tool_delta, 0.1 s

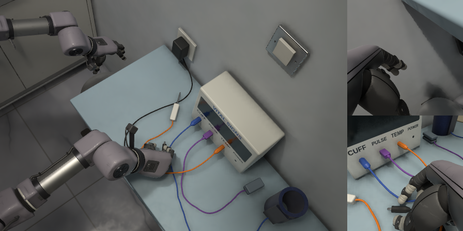R 47 993 339, 7 81 58, 94 14 -31, 9, tips 15 29 124, 22 63 125, 5 44 75, -11 40 66, -27 38 59. L -136 1122 703, 0 100 0, -79 0 -61, 96, tips 15 12 123, 26 -105 124, 5 -106 125, -16 -106 122, -40 -102 103. Camera 1855, 8 91 41, 100 -9 0

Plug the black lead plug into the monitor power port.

R495501507500500500500t500500500i500500500m500500500r500500500l500501500 L499500500500500500500
